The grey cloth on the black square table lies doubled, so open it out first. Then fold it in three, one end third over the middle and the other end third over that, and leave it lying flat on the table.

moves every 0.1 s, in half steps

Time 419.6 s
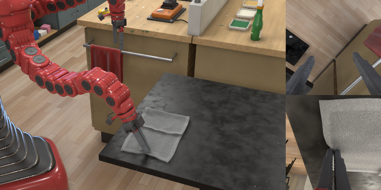C531 R502731544544588482537500593003e434683586 L467701714500600500462500593080e423639735

hold
hold
R498492502
hold
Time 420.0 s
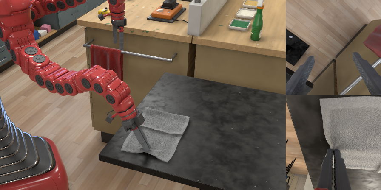C531 R502729544544588482537500593003e434682585 L467701714500600500462500593080e423639735

hold
hold
R501478508
R503458517502500502500
R512436538
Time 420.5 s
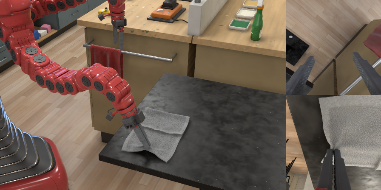C531 R502727544544588482537500593003e434681586 L467701714500600500462500593080e423639735

R519424558
R529424584
R536432601
R541452618
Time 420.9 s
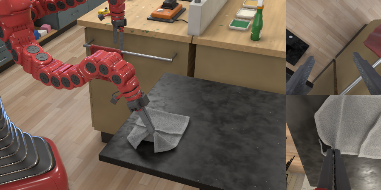C531 R507715557544588483537500593003e439675592 L467701714500600500462500593080e423639735

R544474625
R544498627496500501500
R544516625491500505500
R541530620481500507500
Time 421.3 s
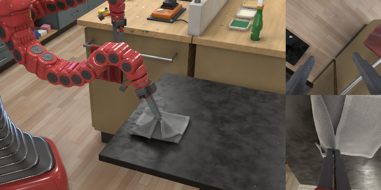C531 R514715576543588481537503593003e446677607 L467701714500600500462500593080e423639735

R538540612472500512500e545540645
R534546601461500514500e544542651
R530542588455500517500
R526532577453500517500
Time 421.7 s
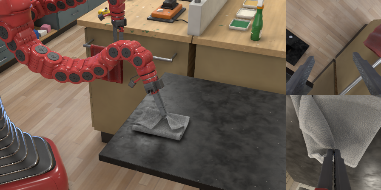C531 R519722590537587467536519591003e453684628 L467701714500600500462500593080e423639735

R522522566451500516500
R517516556455500515500
R514510549459500514500
R512506540466500511500
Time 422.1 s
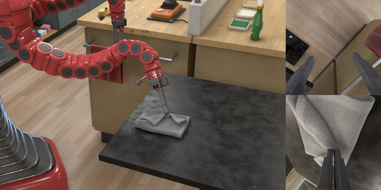C531 R523726600529578445533546583003e457687646 L467701714500600500462500593080e423639735

R509500532474500508500
R505498519483498505500
hold
hold
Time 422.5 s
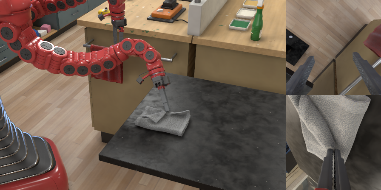C531 R524726603527574438531554578003e458688652 L467701714500600500462500593080e423639735

hold
hold
hold
hold
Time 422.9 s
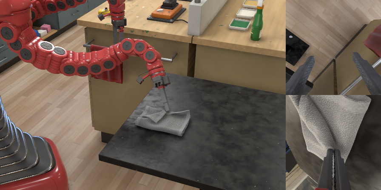C531 R524726603527574438531554578003e458688653 L467701714500600500462500593080e423639735

hold
hold
R498496502493504503500
R498494502487506506500
R499492504480508509500
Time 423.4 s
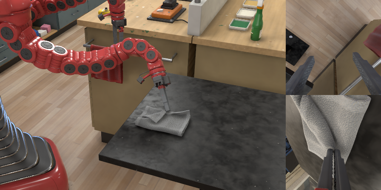C531 R524726603525572435531558576003e459688653 L467701714500600500462500593080e423639735

R499492506474510512500
R501490508472512512500
R499488506472512512500
R500484502476510510500e536428538
